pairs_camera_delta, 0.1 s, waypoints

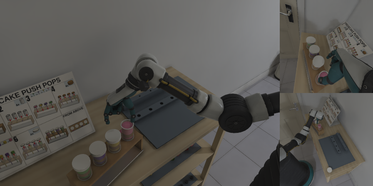R -71 98 772, 5 89 45, -100 7 -4, 50, tips 15 2 124, 15 91 125, 6 43 74, -10 40 66, -22 39 60. Base. Camera 803, 1 -76 -65

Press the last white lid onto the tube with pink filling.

position x=+38 y=-21 z=+31 rotation rx=-5.5 ry=+11.2 rz=+6.9 grip=+1 thumb thumb_x=+0 thumb_y=+0 thumb_z=+0 index index_x=+0 index_y=+0 index_z=+0 middle middle_x=+0 middle_y=+0 middle_z=-1 ring ring_x=+0 ring_y=+0 ring_z=+0 little little_x=+0 little_y=+0 little_z=+0 | base forward=+0 left=+0 turn_left=+0.0
